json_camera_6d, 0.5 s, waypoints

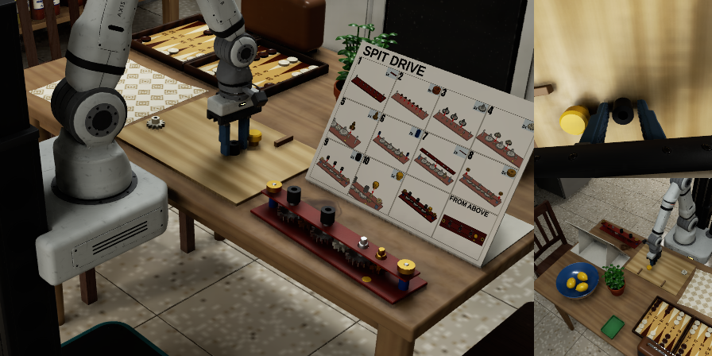R -70 -68 1889, -3 87 50, -75 31 -58, 37. Base. Camera 920, 3 -86 -50
{"arm": {"position": [-0.070, -0.068, 1.889], "rotation": [0.660, 0.395, -0.639, -0.750, 0.308, -0.585], "gripper": 0.037}, "base": [0.000, 0.000, 0.000]}

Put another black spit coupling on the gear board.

{"arm": {"position": [-0.032, -0.082, 1.809], "rotation": [0.660, 0.395, -0.639, -0.751, 0.308, -0.585], "gripper": 0.042}, "base": [0.000, 0.000, 0.000]}
